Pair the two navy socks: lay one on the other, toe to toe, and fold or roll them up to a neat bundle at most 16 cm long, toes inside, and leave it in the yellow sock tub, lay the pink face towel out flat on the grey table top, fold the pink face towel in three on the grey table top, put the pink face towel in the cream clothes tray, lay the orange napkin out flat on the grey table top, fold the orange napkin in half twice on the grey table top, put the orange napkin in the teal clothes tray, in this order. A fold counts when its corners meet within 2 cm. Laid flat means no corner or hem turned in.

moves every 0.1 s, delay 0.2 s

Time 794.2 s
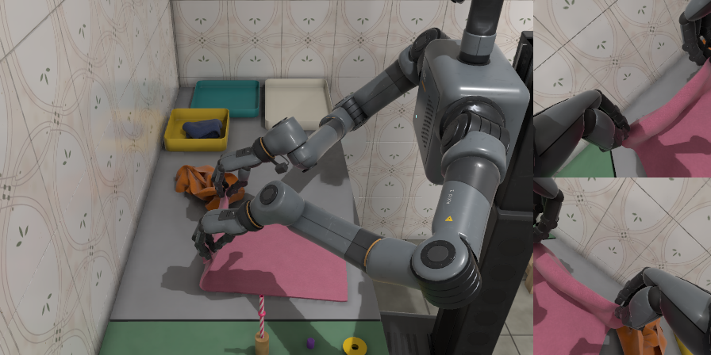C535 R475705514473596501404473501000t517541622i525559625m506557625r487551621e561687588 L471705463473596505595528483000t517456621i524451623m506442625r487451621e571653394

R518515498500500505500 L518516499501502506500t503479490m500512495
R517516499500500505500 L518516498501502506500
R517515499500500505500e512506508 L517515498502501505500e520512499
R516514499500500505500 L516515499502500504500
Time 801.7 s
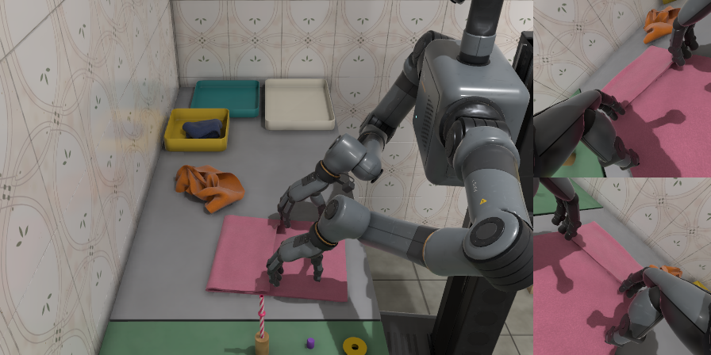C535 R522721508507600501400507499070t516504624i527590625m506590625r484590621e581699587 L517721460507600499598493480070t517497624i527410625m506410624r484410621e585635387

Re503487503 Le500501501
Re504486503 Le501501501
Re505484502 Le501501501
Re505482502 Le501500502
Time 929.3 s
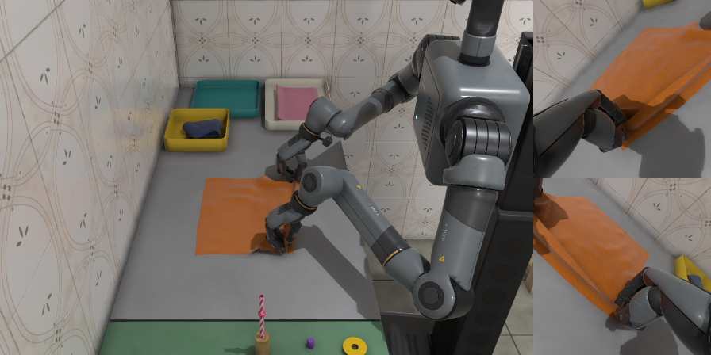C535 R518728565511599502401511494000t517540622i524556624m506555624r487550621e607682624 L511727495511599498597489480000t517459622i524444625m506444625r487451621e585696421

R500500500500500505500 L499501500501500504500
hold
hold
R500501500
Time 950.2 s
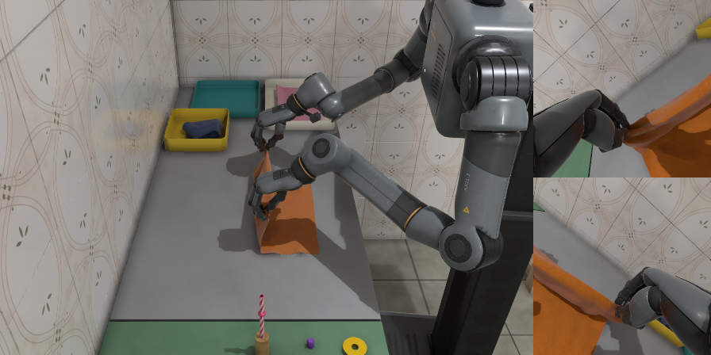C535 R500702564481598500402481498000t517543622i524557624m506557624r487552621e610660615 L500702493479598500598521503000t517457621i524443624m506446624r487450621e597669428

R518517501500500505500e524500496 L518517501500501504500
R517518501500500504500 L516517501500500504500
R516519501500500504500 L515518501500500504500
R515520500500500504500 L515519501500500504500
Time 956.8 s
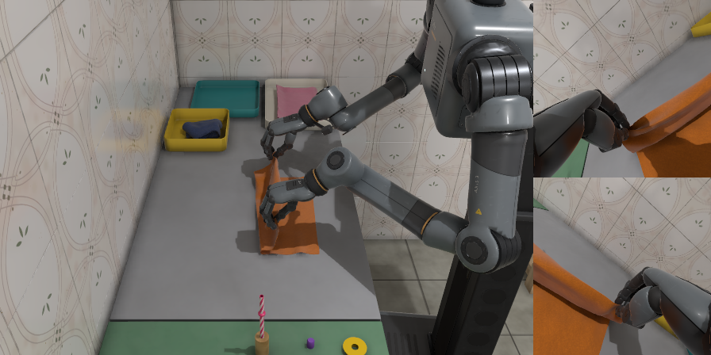C535 R505708564475597501403475498000t517544621i524558624m506557624r487552621e618661613 L506709494474597500596526502000t517457621i524444624m506446624r487450621e604669428

R509509500 L509509500
R504505500500500501500 L505506499
hold
hold
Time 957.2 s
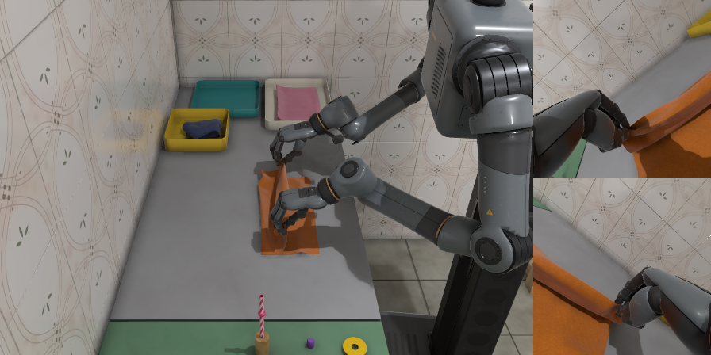C535 R510713564470595501405470497000t517544621i524558624m506557623r487552621e624662610 L511714494470595499595530502000t517457621i524444624m506446624r487450621e608669428

hold
L500499500
hold
L500499500
L499499500
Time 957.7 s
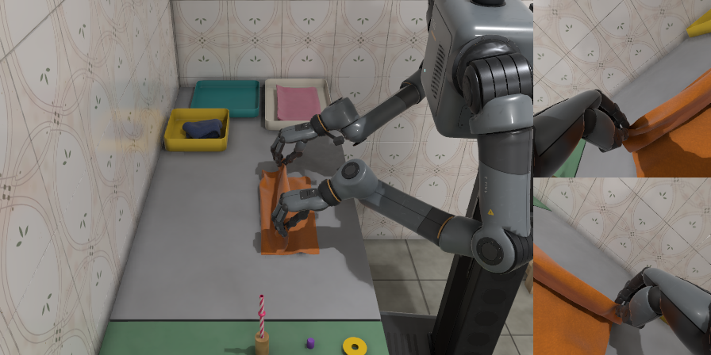C535 R510713564470595501405470498000t517544621i524558624m506557623r487552621e624662610 L511714494470595500595530502000t517457621i524444624m506446624r487450621e608669428

hold
hold
hold
R497494500500500499500 L497494499
R493488500500500498500 L494488499500500499500
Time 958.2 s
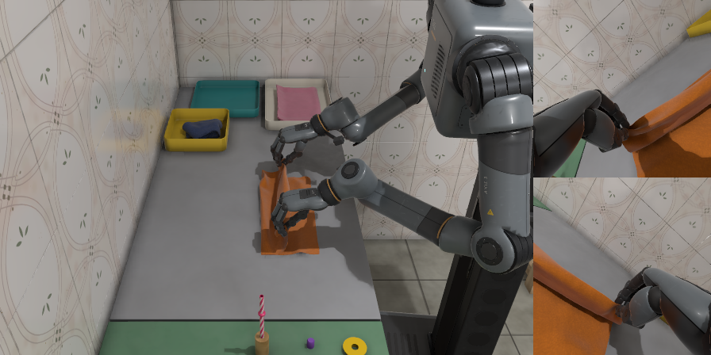C535 R510713564470595501405470498000t517544621i524558624m506557623r487552621e624662610 L510713494470595500595530502000t517457621i524444624m506446624r487450621e608669428

R488483499500500497500e481495512 L489484499500500497500e487501499
R484480499500500496500 L486481499500500496500
R481481499500500494500 L482482499500500495500
R479484499500500493500 L479485499500500494500
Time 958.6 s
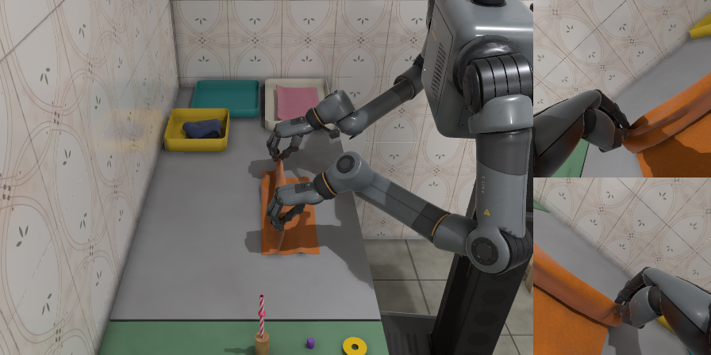C535 R506707564474596500404474498000t517544621i524558624m506557623r487552621e617660614 L506707494473596500596527502000t517457621i524444624m506446624r487450621e603669428

R476488499500500493500 L476489499500500493500
R474490499500500493500 L474491499500500493500
R473494499500500494500 L474495499500500493500
R473498499500500495500 L475500499500500495500
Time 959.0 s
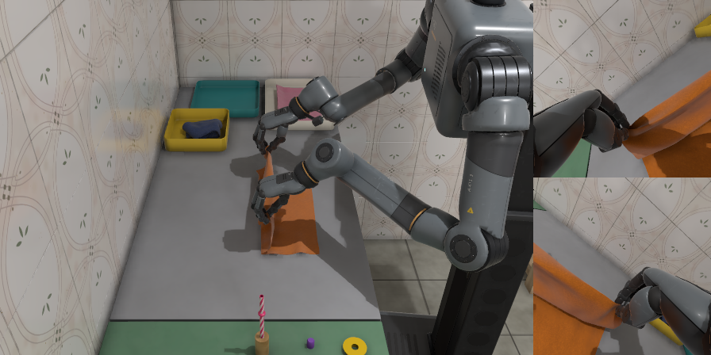C535 R496701563484599500401484498000t517544621i524558624m506557623r487552621e603659615 L497702493483598500598517502000t517457621i524444624m506446624r487450621e593670431

R474505500500500496500 L476506499500500496500
R476509501500500497500 L478511498500500497500
R481510501500500498500 L483512499500500498500e485498503
R486509500500500499500 L488511499
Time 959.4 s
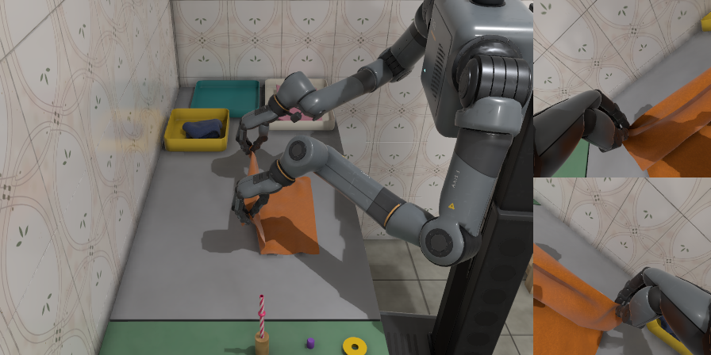C535 R484704563491600500400491498000t517544621i524558625m506557623r487552621e591659612 L485705492490600500600510502000t517457621i524444624m506446624r487450621e583670434

R493506500 L494507499500500499500
R498502500500500500500
R501500500
hold
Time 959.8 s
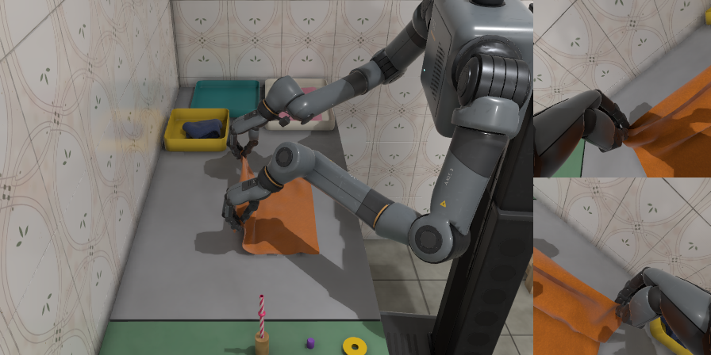C535 R481706563492600500400492497000t517544621i524558625m506557623r487552621e587660611 L483708492492600500600508502000t517457621i524444624m506446624r487450621e580670435

L500500500
hold
hold
L500501500
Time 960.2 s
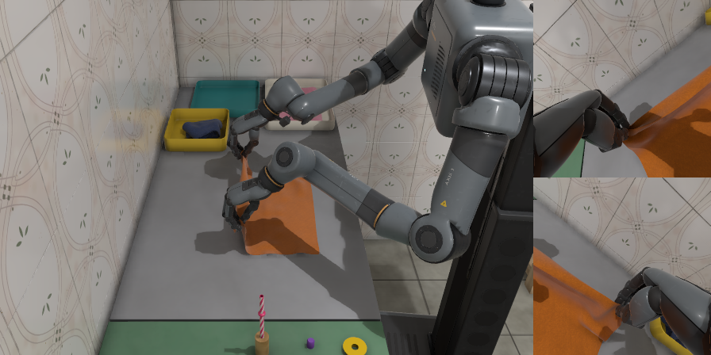C535 R481706563492600500400492497000t517544621i524558625m506557623r487552621e587660611 L483707492492600500600508502000t517457621i524444624m506446624r487450621e580670435

hold
hold
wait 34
R496505500 L496503500
R491510500500500499500 L492507500
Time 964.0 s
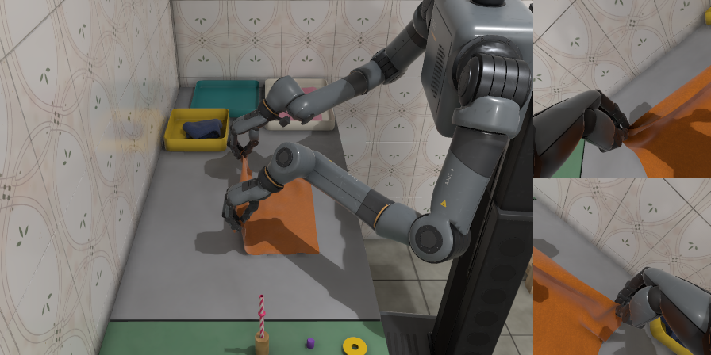C535 R481706563492600500400492497000t517544621i524558625m506557623r487552621e587660611 L483708492491600500600509502000t517457621i524444624m506446624r487450621e580670435

R489512500e489499496 L490509500
R489512500 L490510500500500499500
R490512500500500499500 L490509500
R491510499 L491507500500500499500
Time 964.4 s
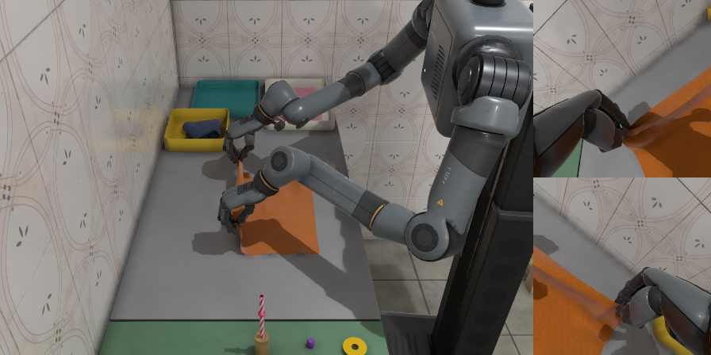C535 R477711563493600501400493497000t517544621i524558625m506557623r487552621e584660609 L479711492492600500600508502000t517457621i524444624m506446624r487450621e578670436

R494506500 L495504500
hold
hold
hold
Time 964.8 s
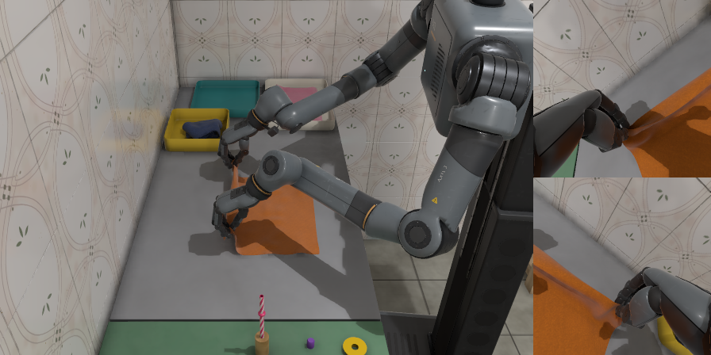C535 R474714563494600501400494497000t517544621i524558625m506557623r487552621e581660607 L477713492493600500600507502000t517457621i524444624m506446624r487450621e576670437

hold
R502497500 L502498500
R506495500500500501500 L505496500499500501500
R510492500500500502500 L509493500
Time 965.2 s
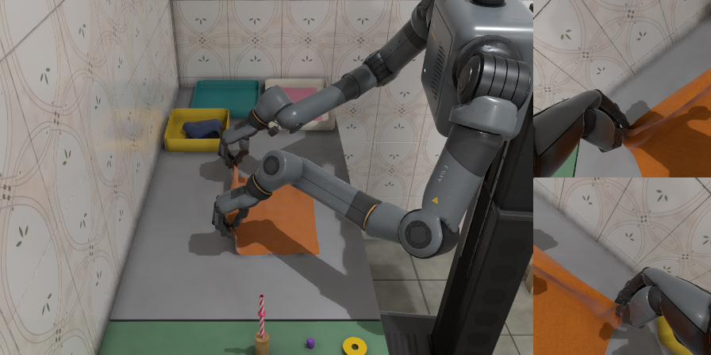C535 R475713563494600500400494497000t517544621i524558625m506557623r487552621e582660607 L477713492493600500600507502000t517457621i524444624m506446624r487450621e576670437

R514490501500501502500 L514492500500499502500
R517489500500501502500 L517491500500499502500
R519492500500500502500 L518491500500500502500
R520493500500500502500 L518491500500500502500
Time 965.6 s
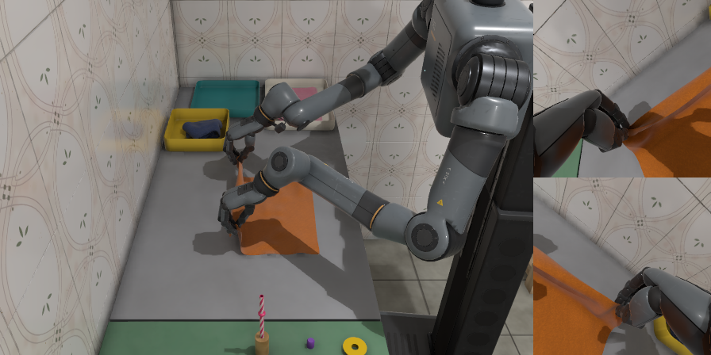C535 R480709563491600500400491498000t517544621i524558625m506557623r487552621e587660610 L482710492490600499599510503000t517457621i524444624m506446624r487450621e581670436

R521494500500500503500 L519494500500500503500
R521498501500500503500 L519497501500500503500e515499492
R520502502500500503500 L519501501500500503500
R519508501500500504500 L518507501500500504500
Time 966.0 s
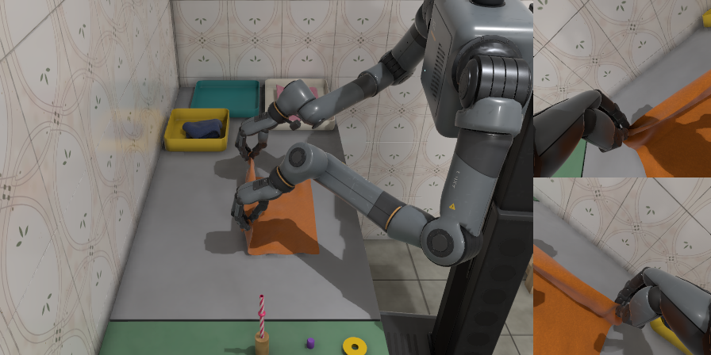C535 R489707563486599501401486498000t517544621i524558625m506557623r487552621e596661612 L490707493486599499599514503000t517457621i524444624m506446624r487450621e588671433

R519513500500500504500 L517512501500500504500
R518514500500500504500 L517515501500500504500
R516514500500500504500e521502499 L517516501500500504500
R516515501500500504500 L516516501500500505500
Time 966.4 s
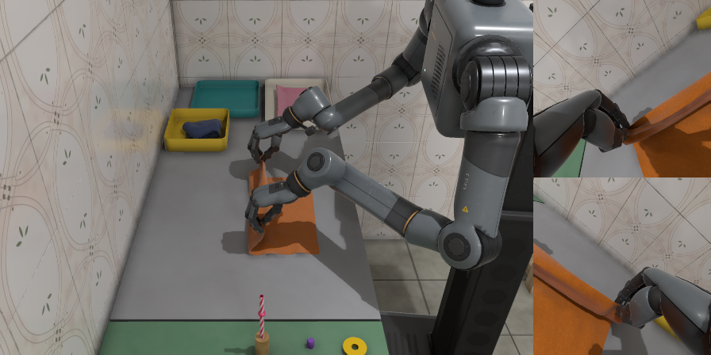C535 R497711563481598501402481498000t517544621i524558624m506557623r487552621e607662612 L498711493480598499598520503000t517457621i524444624m506446624r487450621e596671431

R516516501500500504500 L514516500500500505500
R515516500500500504500 L515516500500501504500
R515515500500500505500 L515515500500501504500
R515514500499500505500 L515514499500500504500
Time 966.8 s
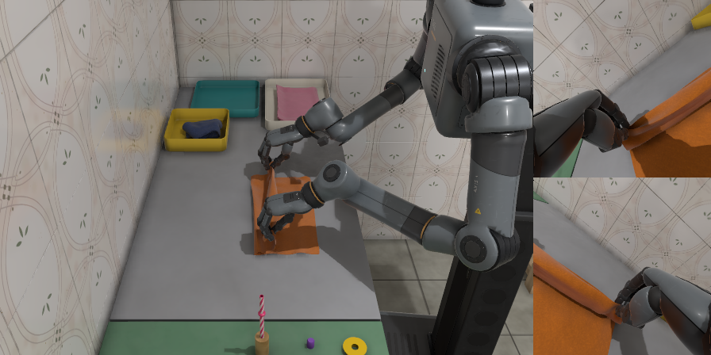C535 R503718564475597501403475498000t517544621i524558624m506557623r487552621e616664610 L504718494474597499596526503000t517457621i524444624m506446624r487450621e603670431

R513513500499500504500 L514512499500500504500
R510510500500500503500 L511510500500500503500
R506508500 L507507501500500502500
R503505500 L503503500
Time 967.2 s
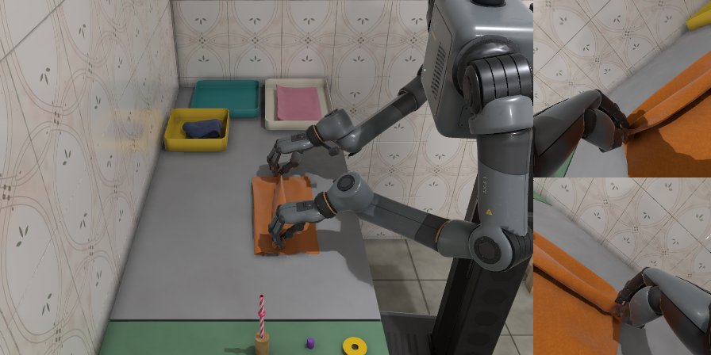C535 R508723564469595500405469498000t517544621i524558624m506557623r487552621e624665605 L510723493468595499595532502000t517457621i524444624m506446624r487450621e609670430

L501501500
Le497499498
hold
hold
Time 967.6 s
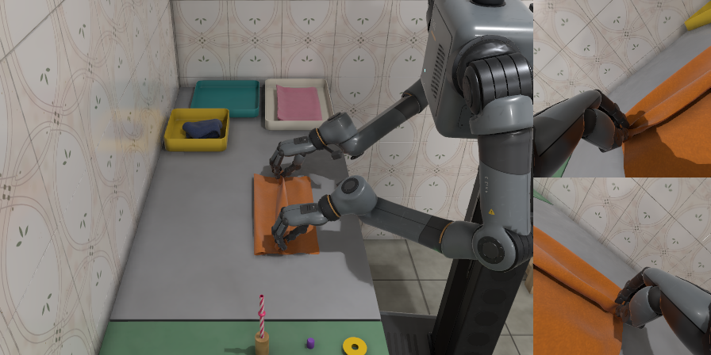C535 R509724564468595500405468498000t517544621i524558624m506557623r487552621e625665604 L511724494468595499595532502000t517457621i524444624m506446624r487450621e609670430

hold
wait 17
R505501501500500503500 L504502500500500502500
R510502501500500506500 L509505500500500505500
R513504501500499507500 L512506500500500506500
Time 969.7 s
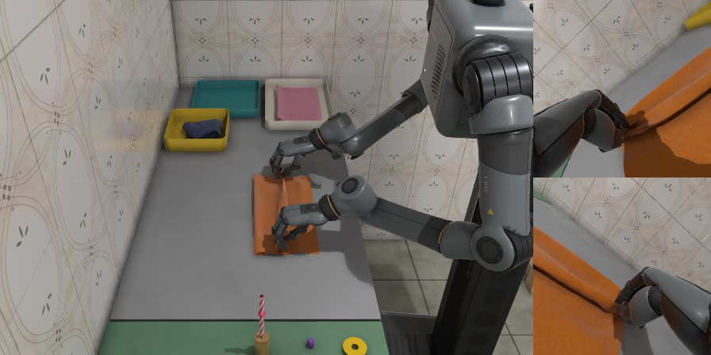C535 R509724564468595500405468498000t517544621i524558624m506557623r487552621e627666603 L510724494467595499594533503000t517457621i524444624m506446624r487450621e609669430

R512505501500499506500 L512506500500500506500
R508505501 L507504500
hold
hold
